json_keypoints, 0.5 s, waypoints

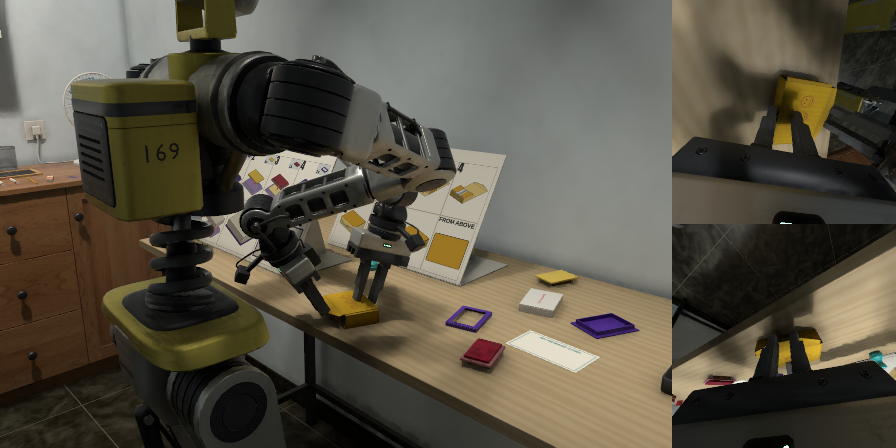R 250 32 32, 48 -14 -86, 28 96 0, 16. L 337 5 38, -29 9 -95, -91 28 30, 22. Base. Camera -330 -755 461, 60 76 -27, 78 -62 -1
{"right": {"points": [192.2, 48.8, 136.1, 245.0, 14.4, 32.4, 255.2, 48.9, 32.4]}, "left": {"points": [371.1, -6.1, 152.6, 317.9, 10.5, 44.3, 355.8, -1.3, 31.8]}, "base": [0.0, 0.0, 0.000]}

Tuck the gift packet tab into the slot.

{"right": {"points": [194.3, 48.7, 133.7, 247.0, 14.0, 30.1, 257.5, 48.4, 30.2]}, "left": {"points": [369.5, -6.1, 151.7, 317.9, 10.5, 42.6, 355.9, -1.2, 30.8]}, "base": [0.0, 0.0, 0.001]}
